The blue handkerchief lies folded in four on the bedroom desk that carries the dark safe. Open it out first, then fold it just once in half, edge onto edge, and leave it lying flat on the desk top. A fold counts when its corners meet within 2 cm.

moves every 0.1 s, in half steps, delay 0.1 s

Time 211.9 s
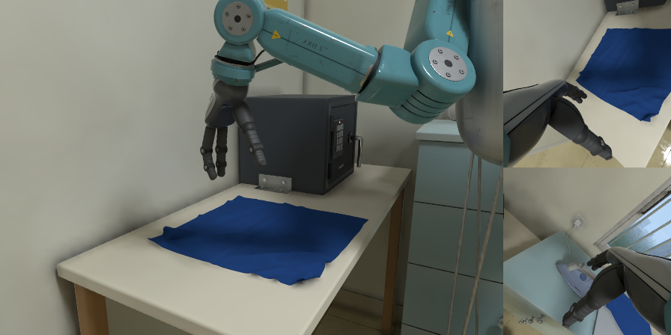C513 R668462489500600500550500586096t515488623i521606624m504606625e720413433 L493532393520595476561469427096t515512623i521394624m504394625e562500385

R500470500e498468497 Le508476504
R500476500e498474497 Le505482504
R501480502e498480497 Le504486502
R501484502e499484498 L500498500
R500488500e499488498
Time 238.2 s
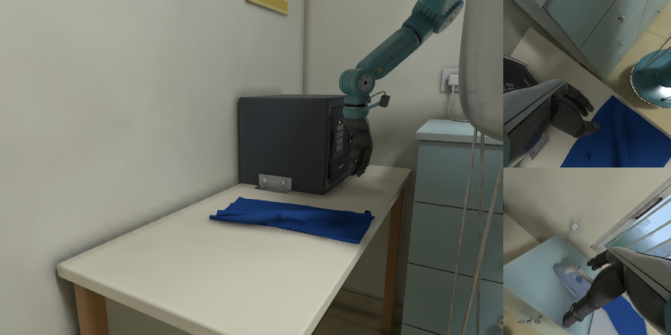C513 R668454490500600500550500586096t515488623i521606624m504606625e720404432 L564553480469586459449449431020t515471625i521436625m504435625e617455498

L413448501507464496500e420488528
L415446500507464496500e426496519
L422450500507466496500e430494514
L448468499505478497500
L478488500
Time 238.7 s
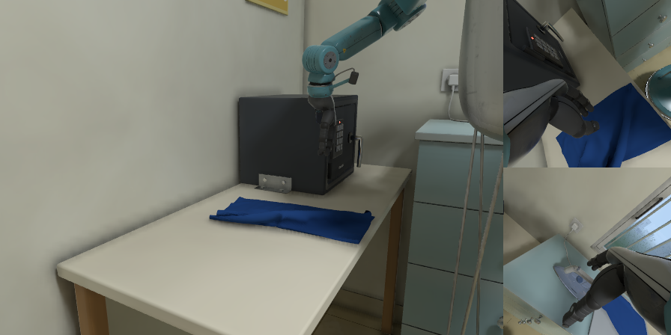C513 R668454490500600500550500586096t515488623i521606624m504606625e720404432 L543540480486590458471456415020t515471625i521436625m504435625e597452505

hold
L503500501
hold
hold
L467494494506486501500t500501500i500498500m500499500
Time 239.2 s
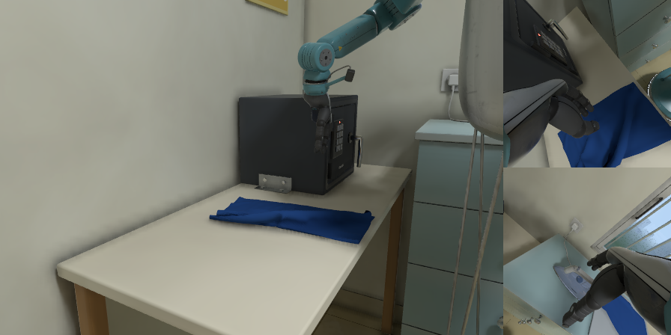C513 R668454490500600500550500586096t515488623i521606624m504606625e720404432 L542539480487590458472456415020t515471625i521436625m504435625e594451505

L434486489509470503500
L415482485512464504500
L417482484514464503500
L418482486514464503500
L418482486514464503500
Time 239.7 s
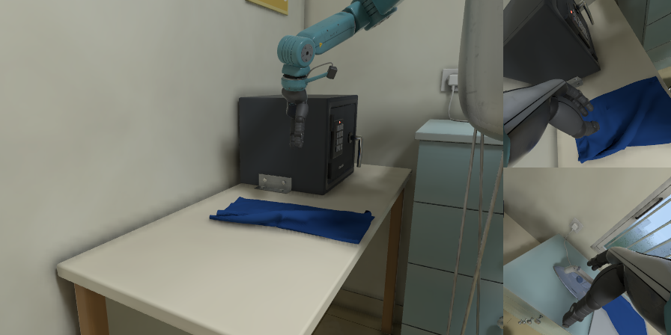C513 R668454490500600500550500586096t515488623i521606624m504606625e720404432 L526536477495593464496464407022t515472625i521434625m504435625e579451505

L418484486512464504500e422488485
L419484485512464504500
L419482485512464504500
L419482485515464504500
L419482485515464504500
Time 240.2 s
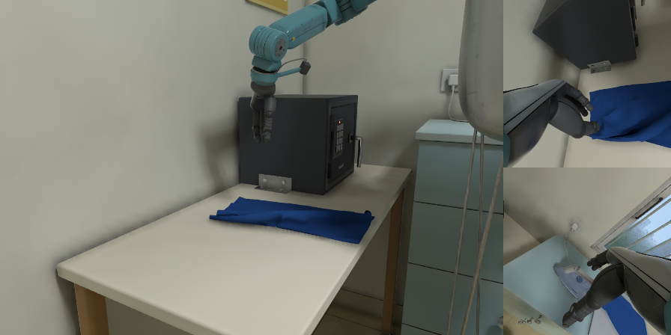C513 R668454490500600500550500586096t515488623i521606624m504606625e720404432 L505532474502597475527475407022t515472625i521434625m504435625e559449501

L419482485512464504500
L421482486512466504500
L421484486512464504500
L421484483514464503500
L427484485512466504500
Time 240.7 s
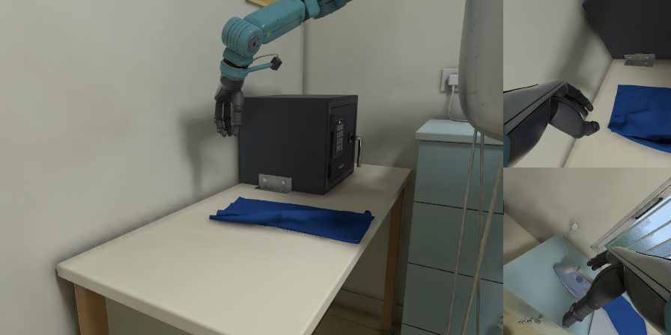C513 R668454490500600500550500586096t515488623i521606624m504606625e720404432 L484527471506599488556487418022t515472625i521434625m504435625e544447493

L453488491508480504500
L482496498504492502500
hold
hold
hold
R500504500 L500502500
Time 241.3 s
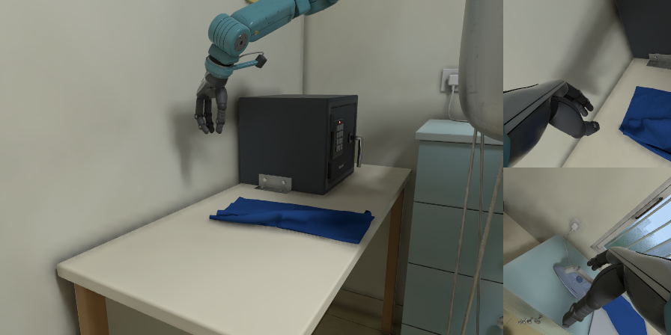C513 R668454490500600500550500586096t515488623i521606624m504606625e720404432 L476526469506600494566491426022t515472625i521434625m504435625e538445489

R500514500e501514502 L500512500e501512502
R501526502498500501500e502528503 L500526500e502530503
R501540502e503542505 L501538502e504548507
R501548502e504548507 L501548502498500501500e503556505
R500560500e505554511 L500558500e501558502
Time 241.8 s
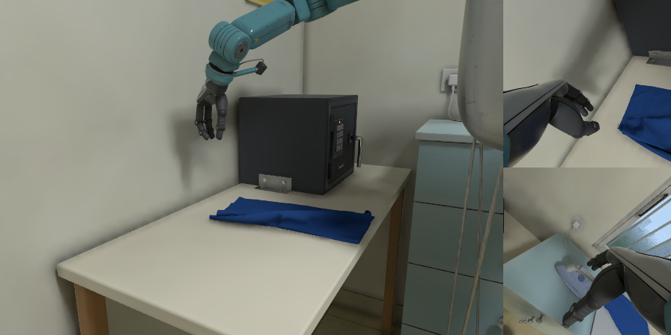C513 R668459490500600500550501586096t515488623i521606624m504606625e720409433 L476530469506600494566492426022t515472625i521434625m504435625e538451489

R500554500e504548509 L500554500e498550501
R500546500e503544508 L499546498e499548503
R500546500e503546508 L500546500e501552504
R501550502e504550509 L500548500e499554503
R500548500e504548509 L500546500e501554504
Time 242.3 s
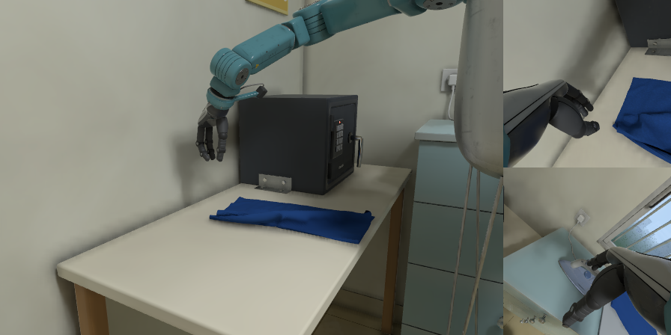C513 R668473490500600500551500586096t515488623i521606624m504606625e721422435 L476544469505600493566491426022t515472625i521434625m504435625e539465490

R500544500e504546509 L500544500e501554504
R500546500e505548511 L500548500e501552504
R500546500e503548512 L500548500e499552503
R500544500e503546512 L500546500e499550503
R499540498e502540511 L500540500e499548503
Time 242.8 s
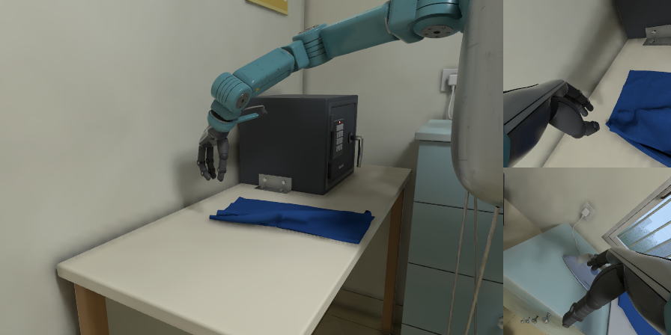C513 R668485490500600500550501586096t515488623i521606624m504606625e723435438 L476556469505600493566491426022t515472625i521434625m504435625e539478491

R499530498e503536508 L500532500e501544504
R499516498e502524506 L500520500e501536504
Le502520503
hold
L499500498502500499500
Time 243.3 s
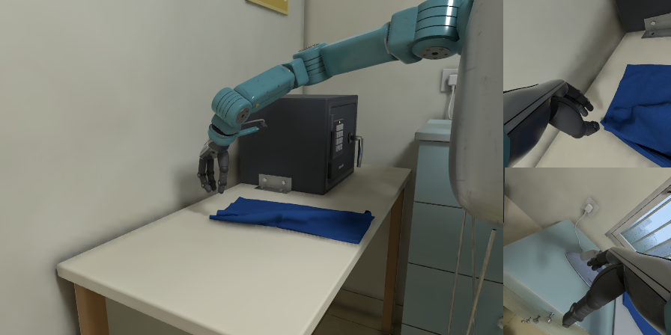C513 R668492490500600500550500586096t515488623i521606624m504606625e723442439 L476563470505600493566491426022t515472625i521434625m504435625e539488492

hold
hold
R500502500 L510518510502492503500t500502500i500498500m500498500
L519534521506486508500t500504500i500497500m500496500
L525542526508482509500
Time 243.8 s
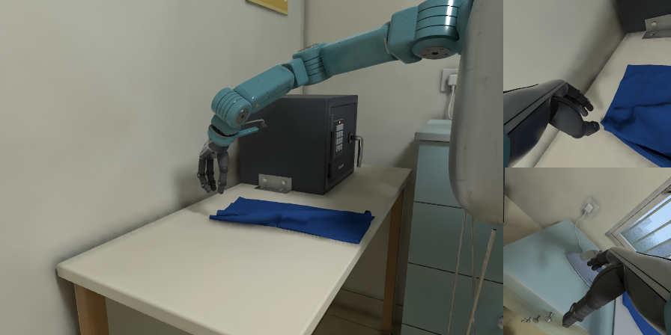C513 R668491490500600500551500586096t515488623i521606624m504606625e723442439 L476564470505600495568493427023t515472625i521434625m504434625e539488493

L523538523507482507500
L515524514503488505500
hold
L501502502
hold
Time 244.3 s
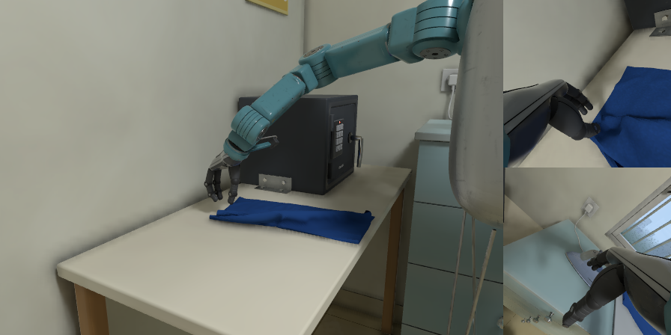C513 R668492490500600500550501586096t515488623i521606624m504606625e723442439 L481571475500600499576500435030t514476625i521431625m504431625e544489496

hold
L499518503
L499534503503500501500
L499542503e478498481
L499540503503500501500e465480473
L501526504e471478479
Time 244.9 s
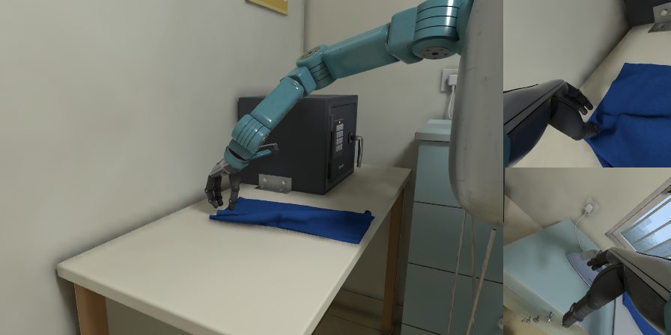C513 R668492490500600500550501586096t515488623i521606624m504606625e723442439 L480577475500600501576501435030t514476625i521431625m504431625e541490494

hold
hold
hold
hold
hold
L500502500
